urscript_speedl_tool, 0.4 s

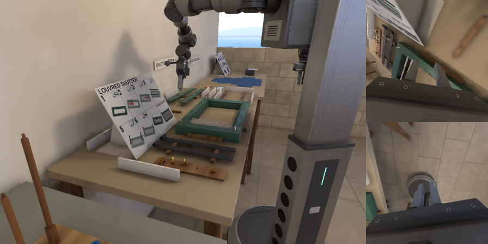R 744 288 1405, 0 100 0, 100 0 -1, 15. L -17 279 1236, -9 87 -49, 11 49 86, 38. Base. Camera 446, 0 37 93, 100 0 0

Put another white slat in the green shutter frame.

speedl(in_tool([0.000, 0.000, 0.000, 0.00, 0.00, 0.00]), a=5) # right
rq_move(221) # right
speedl(in_tool([0.112, 0.033, -0.025, -0.28, -0.26, -0.60]), a=5) # left
rq_move(168) # left
set_base([0.000, 0.000, 0.000])
